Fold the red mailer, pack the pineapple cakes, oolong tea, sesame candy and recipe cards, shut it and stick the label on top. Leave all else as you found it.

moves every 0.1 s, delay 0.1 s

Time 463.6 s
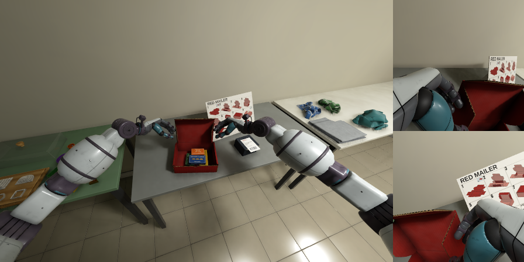C542 R532631393423564495500509600035t521530653i530585654m506586654e640606276 L464631392577564498504491400036t521470653i530414654m506414655e366617270 E500542

R500501498 L501500497
R500502495 L501501495
R500503492500500499500 L501503491500501501500
R500503490 L502504489500501502500i500501500
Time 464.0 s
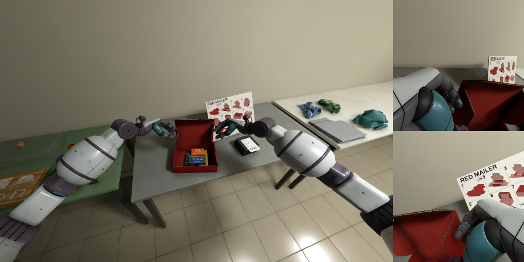C542 R532631392423564495500509600036t521530653i530587655m506586654e640606275 L464631390577564498504491400037t521470653i530413655m506414655e365617269 E500542

R499504488500500498500 L501505488
R499505487 L501505487500500502500
R499506486500499498500 L501506486i500501499
R499506486500499498500i501500499 L501507485499500502500
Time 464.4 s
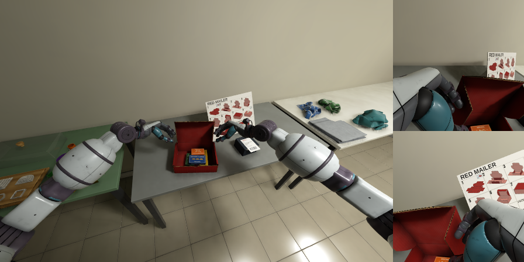C542 R532633386425566495501509600037t521530653i530588655m506586654e642606271 L464633385575566498504492400036t521470653i530414655m506414655e363616265 E500542

R500507486500500498500i501499499 L501508485499500502500
R500508486500500498500 L501508486500500502500
R500509486i500499500 L501509486500501502500
R499510487499499498500 L501510486500501502500i500499500
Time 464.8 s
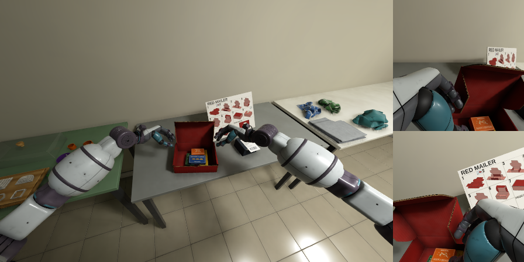C542 R532636381427568495501508600036t521530653i530587654m506586654e644606269 L465636379573568498505491401036t521470653i530415654m506414655e361617261 E500542

R500510487 L501510487500500502500
R500511488500500498500 L501512488500500502500
R501512488500500498500 L500511489500500502500
R500511490500500498500 L500511489499500502500
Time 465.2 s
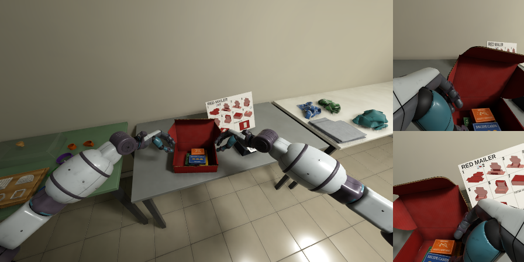C542 R532640376429570495501509600036t521530653i530587654m506586654e645606265 L465640374571570498505492400036t521470653i530414654m506414655e360617257 E500542

R500512490500500498500 L500512490499500502500
R499512491500500498500 L500513491500500502500
R499512492500500498500 L500514492500500502500
R499513493500500498500 L500514493500500502500
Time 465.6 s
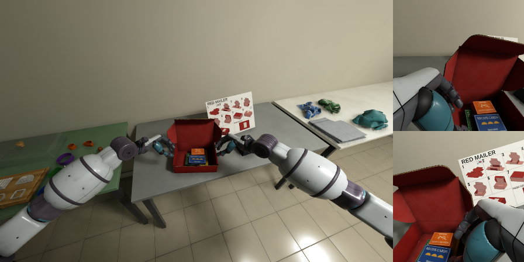C542 R532645372431572495501509600036t521530653i530587654m506586654e646607262 L465646370569572497505491401036t521470653i530414654m506414655e359618254 E500542

R500513493 L500512494
R500511494500500498500 L501511495500500501500
R500509496 L501510496500500502500
R499508497 L501508497
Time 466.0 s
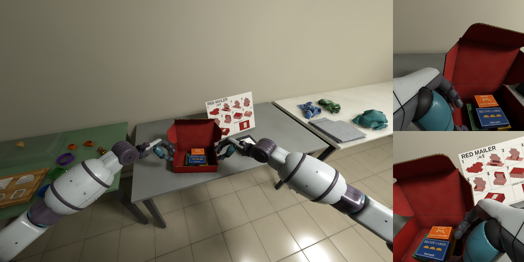C542 R532651369433574495502509600036t521530653i530587654m506586654e646609260 L465651367568574497505491401036t521470653i530414654m506414655e360619251 E500542

hold
R500502499
L500500500
hold
R503499501t500497500i500502500m500503500 L498500500t500503500i500498500m500497500
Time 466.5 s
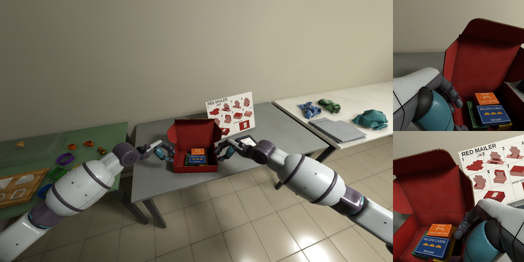C542 R532652369433574495502509600036t521530653i530587654m506586654e646610259 L465652367567574497505491401036t521470653i530414654m506414655e360620251 E500542

R511496502500499501500t500494500i500505500m500505500e509487501 L489495501500501499500t500506500i500495500m500494500e489488501
R520492504500497502500m500505500 L480491502499502498500m500495500
R525491505499497502500 L475489503499503497500
R525490506499497503500 L475491503499503497500
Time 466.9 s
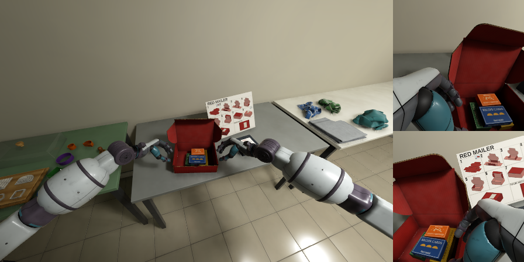C542 R537650369432573493499509600046t521525653i530591654m506591654e649605259 L460649367568573496504491400046t521475653i530409654m506409655e356615251 E500542

R524491509499496503500 L476491506499504497500
R522489513499496504500 L479489511499504496500
R520487519498495505500 L480487518499504495500
R518486524498494505500 L481487523499505495500
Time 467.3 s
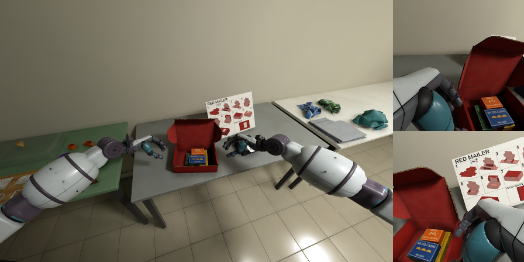C542 R547645374429569488493510599047t521525653i530591654m506592654e653598260 L451645370571569491498490401047t521476653i530409654m506408655e351608251 E500542

R516485530498493506500 L483486528499506494500
R515487533498493506500 L485485532498507493500
R513487535498493506500 L487485533498507493500
R511486534498493506500 L488485534499506494500
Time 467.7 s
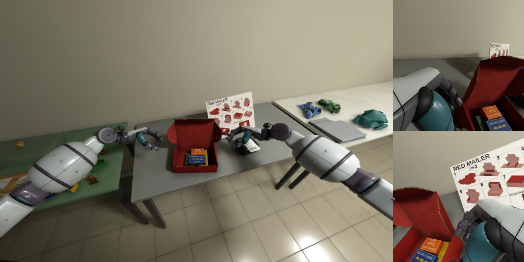C542 R554638387425562478481512597047t521525653i530591654m506592654e647600269 L443638383577561482486488402047t521476653i530409654m506408655e355609261 E500542

R506487533498493507500 L492487533499506494500
R501489532499494506500 L496489532499506494500
R493491531499494505500 L503491531499506494500
R488493529499494505500 L508492530499505495500
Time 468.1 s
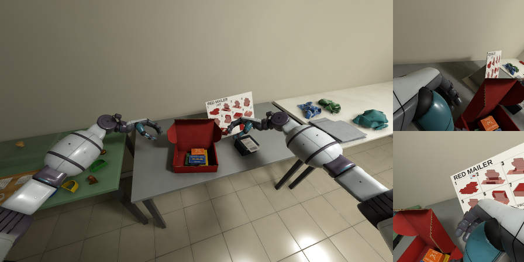C542 R555634398422555470472512595047t521525653i530592654m506592654e639604279 L441633394580555475478488403047t521476653i530409654m506408655e362611272 E500542

R483495527498494505500 L514495528499505495500
R482497524498495504500 L517497525499504496500
R480497521499496504500 L519499521499504496500
R480499516500497503500e477498522 L518499517499503497500
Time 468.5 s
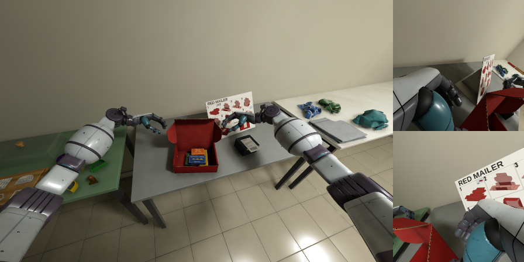C542 R547631410421548462462512592047t521525653i530592654m506592654e624606295 L448631406581548467469488406047t521476653i530409654m506408655e376612288 E500542

R481501510500498502500 L518502510500502498500
R484501505500498501500 L516502505500501499500
R486507499 L514506500
R487505497 L513505498
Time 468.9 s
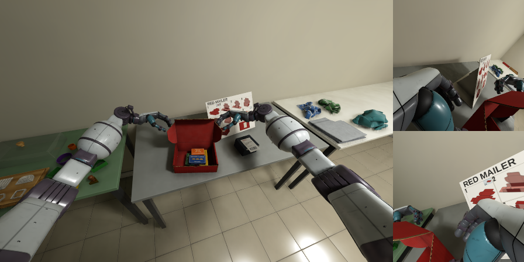C542 R541632413421546459459512591047t521525653i530592654m506592654e618606300 L454632409582546465466488407047t521476653i530409654m506408655e381613293 E500542

R491502494 L509502495
R493500492 L507500493
R495499492 L505499492500500499500
R493499493500500501500 L506499493
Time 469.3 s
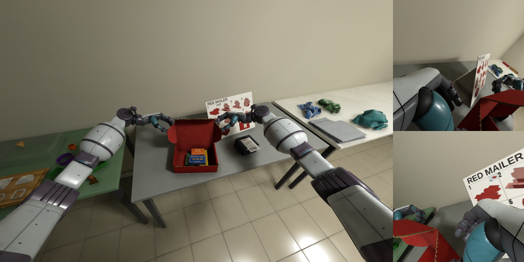C542 R537633410421546459460511591047t521525653i530592654m506592654e618607299 L458633407582546465467488406047t521476653i530409654m506408655e382615292 E500542

R493499494 L507499495
R492499495 L508499496e497499498
R492499497 L509500496
R492500497 L509500497
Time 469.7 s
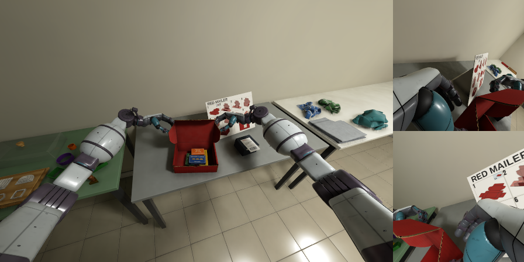C542 R534633408421545459459511591047t521524653i530592654m506592654e619609297 L461633405582545465466489407047t521476653i530409654m506408655e381616290 E500542

R491500497 L509501498
R492501498 L509500498t501500501
R492501498 L509500498
R492501499t501500501 L509500499
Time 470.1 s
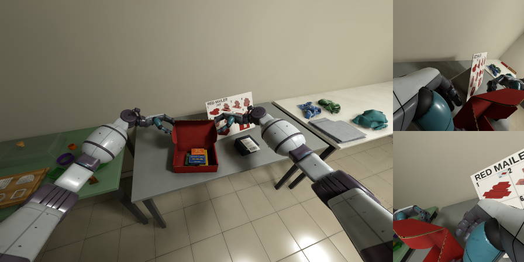C542 R531633407421545459459511591048t521524653i530592654m506592654e619609297 L464633404582545465466489407048t521476653i530409654m506408655e381616290 E500542

R492500499 L507500500
R493500500 L506500500
R495500500 L505500501t502499499
R496500501t501501500 L504500501t502498499
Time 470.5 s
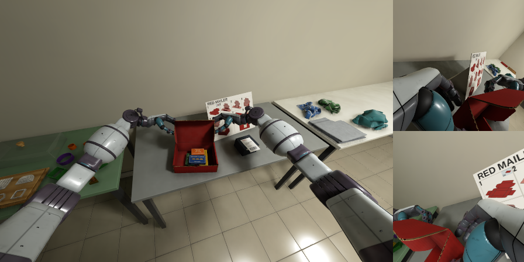C542 R528633407421545459459511591048t521523654i530592654m506592654e618610298 L467633404582545465466489407048t521477654i530409654m506408655e382617290 E500542

hold
R499500500 L501500500
Rt501501499 Lt502498500
hold
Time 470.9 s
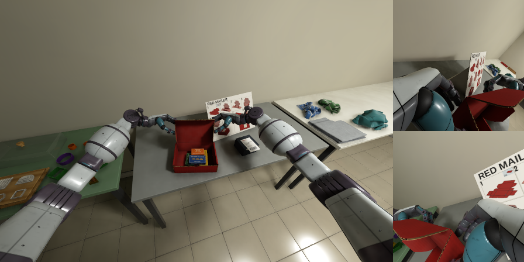C542 R527633407421545459459511591047t521524654i530592654m506592654e617610298 L468633404582545465466489407048t521476653i530409654m506408655e383617291 E500542

hold
L500500499501500500500
R499500497502500500500 L501499497503500501500
R498499495505500500500e507501494 L502499495504500501500t501498500
R498499493506500500500 L502500493505500500500
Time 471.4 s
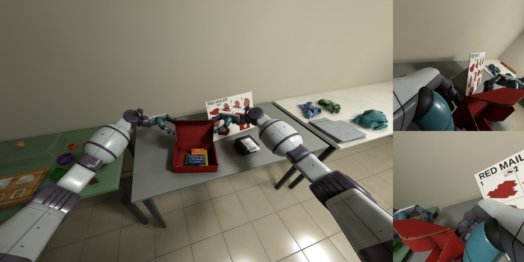C542 R527633406421546460459509591047t521524653i530592654m506592654e617610297 L468633404581547466466491406047t522476653i530409654m506408655e382617290 E500542

R499500493506501500500 L501500492506500500500t501499500
R500501493505500500500t502500501 L501500493506500500500
R500501493506500501500 L501500493506500500500
R500501493506500501500 L501502493505500500500
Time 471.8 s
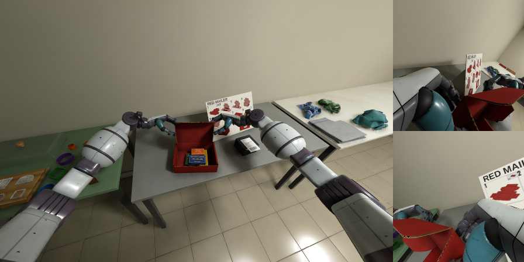C542 R527633404421550464459502591047t521525653i530592654m506592654e620611294 L468633401581550470466498406046t521475653i530409654m506408655e381619286 E500542

R500502492506500500500 L500501493505500500500
R500501493505500500500 L500501494506500500500t501501500
R499502493505500501500 L501502494506500500500
R499501494506500501500t499500500 L501502494506499500500t500501500
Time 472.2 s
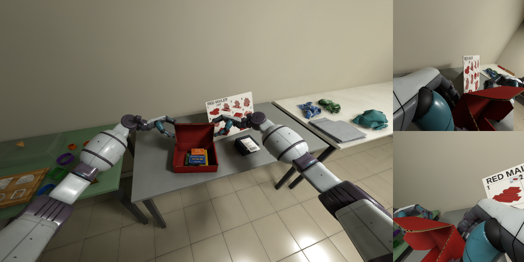C542 R527633401421552468459493591047t522525654i530592654m506592654e622614289 L468633398581553474466507406047t522475653i530409654m506408655e379621282 E500542

R500502493506500500500 L500501494505499500500
R500501493506500500500 L500501493505500500500
R500501493505501501500 L501501493506500500500
R500502493505501501500 L501502493506500500500
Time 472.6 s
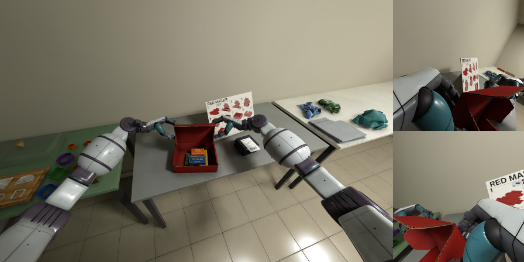C542 R527634399421554473459486590047t522525654i530592654m506592654e624616286 L468634396581554478466513407047t522476653i530408654m506408655e378623279 E500542

R500502493506500500500 L501502493506500500500
R500502494506500500500 L500502494506500500500i500501501
R500502494506500500500t500500499 L501502494505500500500
R501502494506500501500i499499500 L501502494505500500500t500500501
